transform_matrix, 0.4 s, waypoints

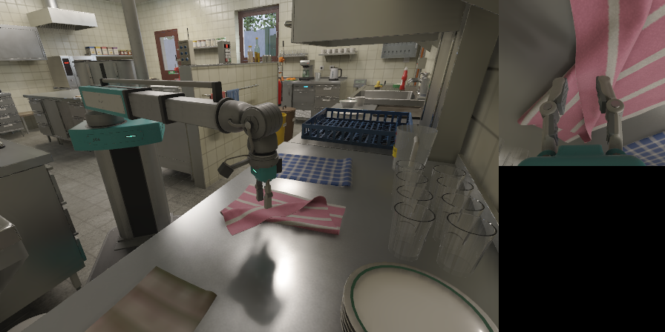R 731 491 66, 0 1 -100, -98 -18 0, 28. Camera 1215 336 376, -89 23 -40, 26 97 -3
matrix: 0.182 -0.983 -0.004 0.731 -0.983 -0.182 0.007 0.491 -0.007 0.003 -1.000 0.066; gripper: 0.028

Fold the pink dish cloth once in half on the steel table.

matrix: 0.662 -0.749 -0.003 0.741 -0.749 -0.662 0.013 0.434 -0.012 -0.006 -1.000 0.066; gripper: 0.025
